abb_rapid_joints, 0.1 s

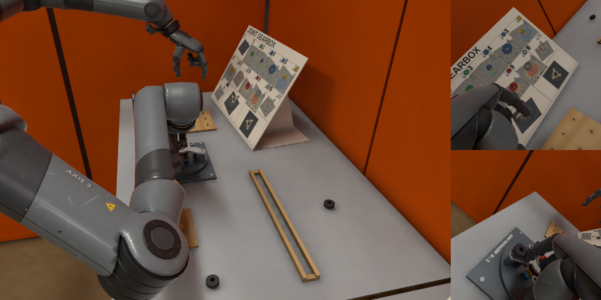R joints 33 42 -49 123 58 -67 -7, 450 10 75, 0 0 -100, 23 97 0, 60, tips 16 -7 124, 28 96 125, 6 44 75, -13 40 67. L joints 69 79 -74 92 103 -43 -12, 660 320 163, 0 0 -100, -82 58 0, 45, tips 16 -4 124, 27 -88 125, 6 -44 75, -13 -41 67. Torso joints 641. Base. Camera 170 -708 559, 44 73 -52, 86 -51 0
T_ROB_R: MoveAbsJ [32.9,41.7,-48.8,123.4,58.2,-67.4,-7.0], vmax, fine, tool0;
T_ROB_R: g_MoveTo 60.0;
T_ROB_R: Set_thumb [16.5,-6.6,123.6];
T_ROB_R: Set_index [28.1,96.4,125.3];
T_ROB_R: Set_middle [5.6,43.5,75.1];
T_ROB_R: Set_ring [-13.1,40.4,66.8];
T_ROB_L: MoveAbsJ [69.5,79.2,-74.1,91.6,103.0,-43.2,-12.0], vmax, fine, tool0;
T_ROB_L: g_MoveTo 45.4;
T_ROB_L: Set_thumb [16.5,-4.0,123.8];
T_ROB_L: Set_index [27.3,-88.1,125.0];
T_ROB_L: Set_middle [5.6,-43.7,74.9];
T_ROB_L: Set_ring [-13.1,-40.5,66.5];
Set_torso [641.0];
Set_base [0.0,0.0,0.0];

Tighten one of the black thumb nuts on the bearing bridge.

T_ROB_R: MoveAbsJ [32.3,42.5,-48.6,124.5,58.5,-67.4,-7.3], vmax, fine, tool0;
T_ROB_R: g_MoveTo 58.3;
T_ROB_R: Set_thumb [16.6,-7.0,123.6];
T_ROB_R: Set_index [27.7,92.9,126.1];
T_ROB_R: Set_middle [5.6,43.3,74.4];
T_ROB_R: Set_ring [-13.3,40.4,66.3];
T_ROB_L: MoveAbsJ [69.5,79.3,-74.1,91.7,103.1,-43.2,-12.1], vmax, fine, tool0;
T_ROB_L: g_MoveTo 45.2;
T_ROB_L: Set_thumb [16.4,-4.1,123.8];
T_ROB_L: Set_index [27.6,-88.3,124.9];
T_ROB_L: Set_middle [5.6,-43.8,74.6];
T_ROB_L: Set_ring [-13.2,-40.5,66.7];
